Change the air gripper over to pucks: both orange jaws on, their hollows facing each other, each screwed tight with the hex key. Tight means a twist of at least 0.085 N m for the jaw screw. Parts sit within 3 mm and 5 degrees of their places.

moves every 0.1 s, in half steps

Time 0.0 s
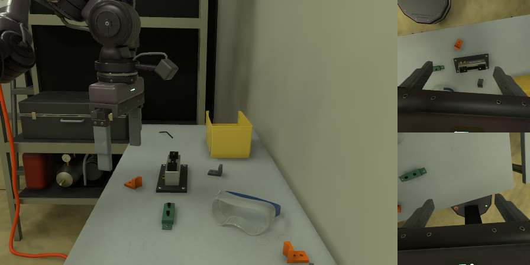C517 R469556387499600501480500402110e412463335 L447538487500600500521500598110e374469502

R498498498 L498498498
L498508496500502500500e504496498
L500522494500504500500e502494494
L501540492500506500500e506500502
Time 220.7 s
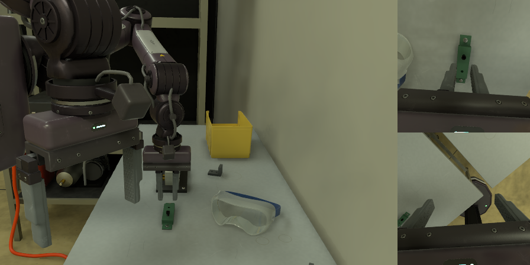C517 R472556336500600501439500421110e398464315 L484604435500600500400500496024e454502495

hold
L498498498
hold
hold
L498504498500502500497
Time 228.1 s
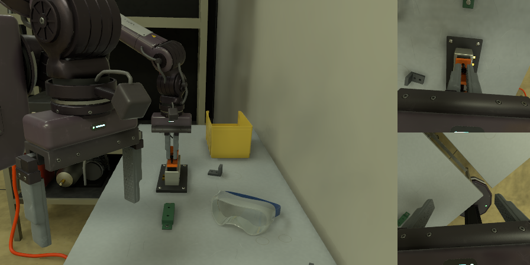C517 R472556336500600501439500421110e398463314 L482594479500600500400500497009e419488495

hold
L500500500
hold
L500502500
hold
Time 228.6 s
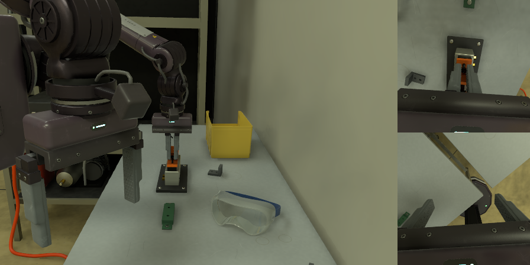C517 R472556336500600501439500421110e398463314 L483595479500600500400500497009e420488496

hold
L496500498
L496502498
hold
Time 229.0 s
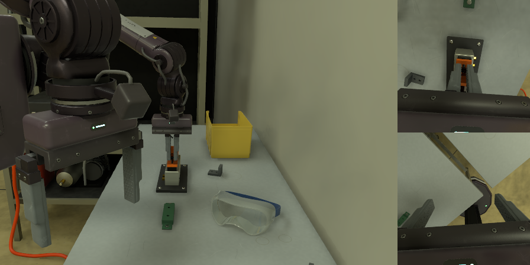C517 R471556336500600501439500421110e398463314 L483595479500600500400500497009e420489496

L498500500
L498502500
hold
L498500498
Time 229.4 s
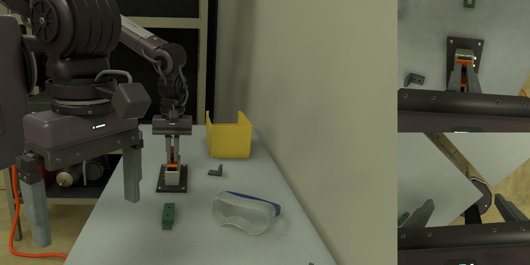C517 R472556336500600501439500421110e398463314 L483596479500600500400500497009e420489496

L496500498
L496502498
hold
L498502500
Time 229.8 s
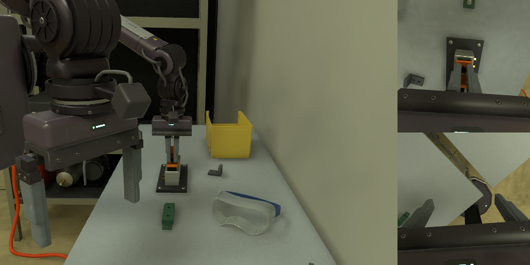C517 R471556336500600501439500421110e398463314 L483596479500600500400500497009e420489496

hold
L496502500
hold
L498500500
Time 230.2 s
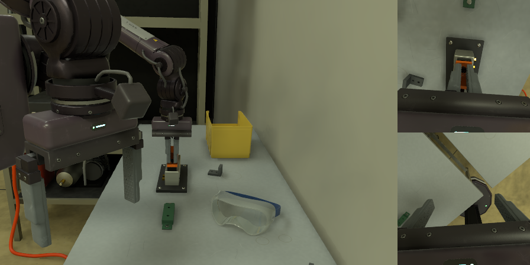C517 R472556336500600501439500421110e398463314 L483597479500600500400500497009e421489496

L498500500
L496502500
L498498500
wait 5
L498498500500500500514
L498498500500500500508
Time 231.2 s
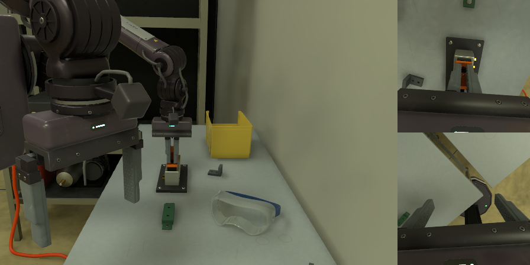C517 R471556336500600501439500421110e398463314 L483597479500600500400500497009e421489496

hold
hold
hold
hold
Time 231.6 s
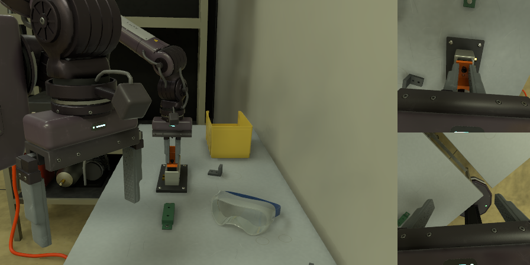C517 R471556336500600501439500421110e398463314 L483597479500600500400500497017e421489496

hold
L496498500
hold
L496496500
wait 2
L498500500500500500497
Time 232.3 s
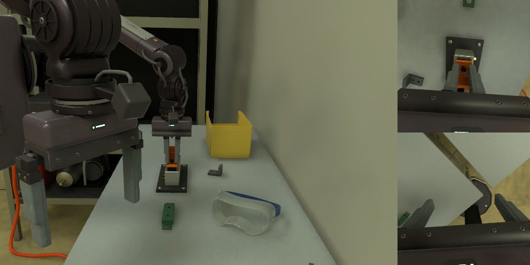C517 R471556336500600501439500421110e398463314 L483597479500600500400500497017e421489496

hold
hold
hold
L496498498500500500497
